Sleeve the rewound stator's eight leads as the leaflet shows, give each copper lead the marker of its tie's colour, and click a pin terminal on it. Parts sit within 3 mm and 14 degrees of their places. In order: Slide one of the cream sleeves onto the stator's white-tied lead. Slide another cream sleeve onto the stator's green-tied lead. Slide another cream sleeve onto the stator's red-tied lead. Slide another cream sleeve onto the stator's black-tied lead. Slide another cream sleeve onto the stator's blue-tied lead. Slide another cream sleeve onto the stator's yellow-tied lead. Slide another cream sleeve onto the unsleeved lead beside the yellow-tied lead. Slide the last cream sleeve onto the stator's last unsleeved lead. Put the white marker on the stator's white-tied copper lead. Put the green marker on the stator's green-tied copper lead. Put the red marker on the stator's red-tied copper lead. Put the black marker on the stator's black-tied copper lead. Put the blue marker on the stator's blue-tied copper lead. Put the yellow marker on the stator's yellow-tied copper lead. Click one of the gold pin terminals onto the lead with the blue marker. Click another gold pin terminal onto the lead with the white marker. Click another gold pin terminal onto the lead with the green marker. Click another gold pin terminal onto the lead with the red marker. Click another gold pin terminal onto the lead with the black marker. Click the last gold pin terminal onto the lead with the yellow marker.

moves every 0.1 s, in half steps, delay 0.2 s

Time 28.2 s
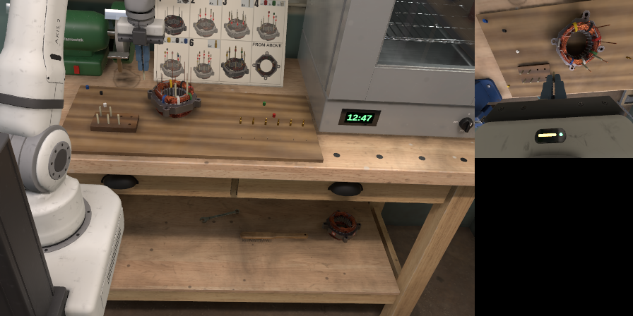C539 R452651525498600502600502504004e433540449

R590466545
R589476543
R576492537
R558508527
R531518516
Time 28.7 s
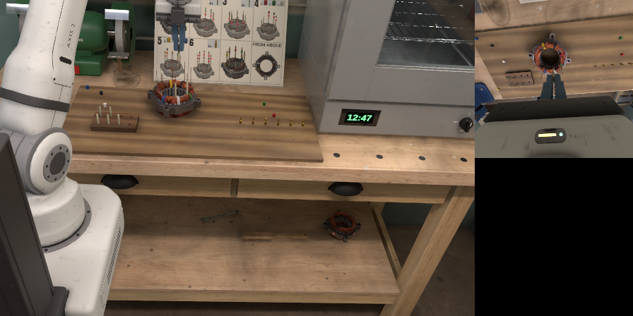C539 R476642536498600502600502504004e444546457

R513520506
R501514502
R500508500
hold
R499502498
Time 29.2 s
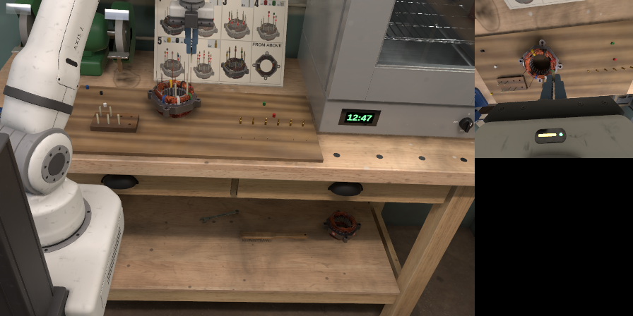C539 R480646538499600502600501504004e446549460

hold
hold
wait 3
R500502500
R500508500
R498516501
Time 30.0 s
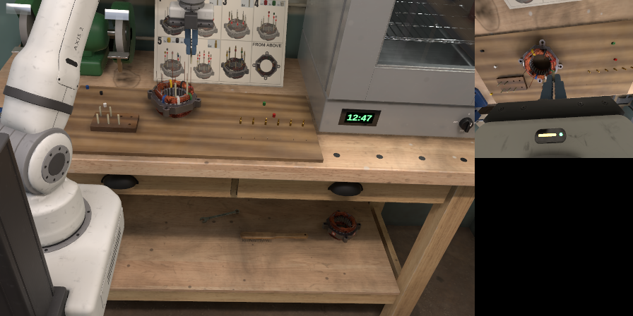C539 R480647538499600502600501504004e446549460

R498516501
R500512500
R500508500
R501506497
R500504500
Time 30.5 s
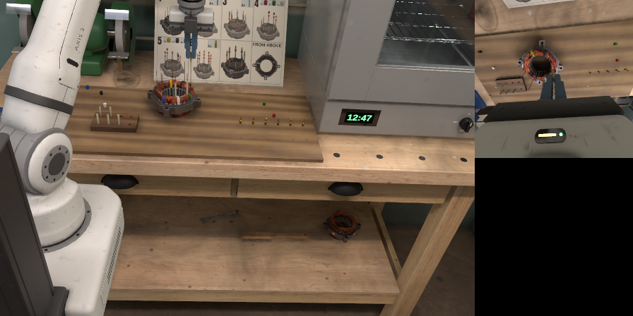C539 R480650538499600502600501504004e447550461

hold
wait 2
R500502500
R500514500
R500532500
R500556500
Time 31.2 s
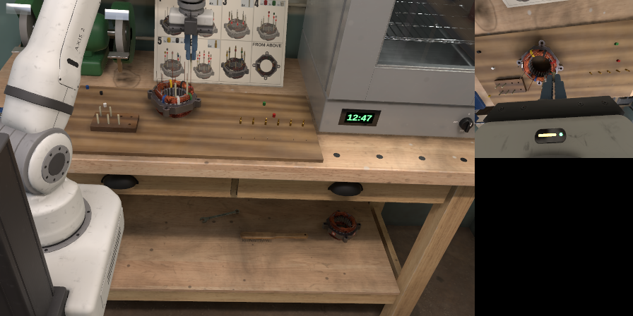C539 R480651538499600502600501504004e447550461

R500570500
R500562500
R500542500500500500514
R500518500500500500510
hold
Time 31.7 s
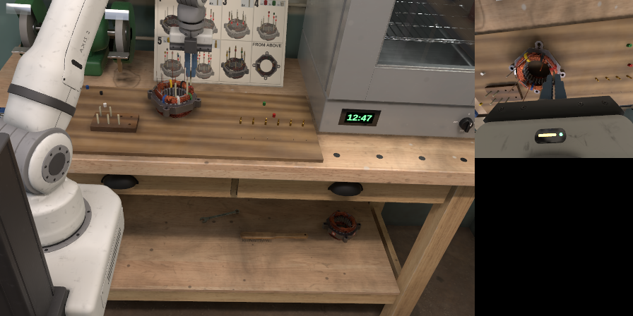C539 R480664538499600502600501504004e449555466

hold
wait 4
R499498498
R499486498
R500470500
R500446500
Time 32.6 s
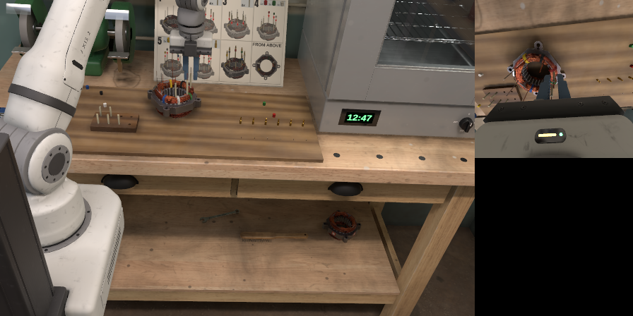C539 R480666538499600501600501504014e449556467

R495434496
R479440485
R457458470
R435484454
R419504440
